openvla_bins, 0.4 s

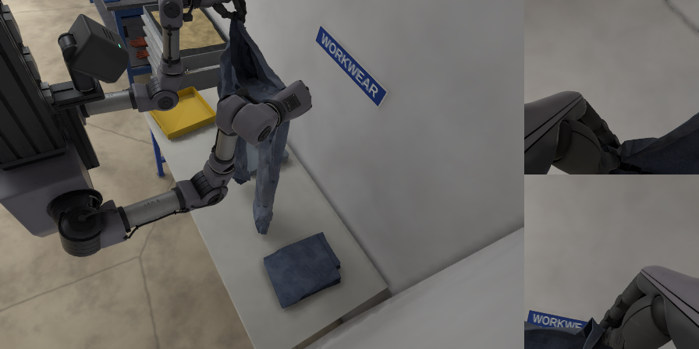R 88 -222 897, 15 -23 96, 82 -51 -25, 0, tips 11 39 123, 20 48 125, 5 50 127, -11 47 122, -28 48 109. L -66 -488 1014, 57 32 76, -79 48 39, 0, tips 11 -41 123, 21 -49 125, 5 -51 127, -11 -47 122, -28 -48 109. Base. Camera 2415, 16 -56 -81

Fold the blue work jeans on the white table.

128 128 128 128 128 128 0 128 128 128 128 128 128 128 128 128 128 128 128 128 128 128 128 128 128 128 128 128 0 128 128 128 128 128 128 128 128 128 128 128 128 128 128 128 44 128 128
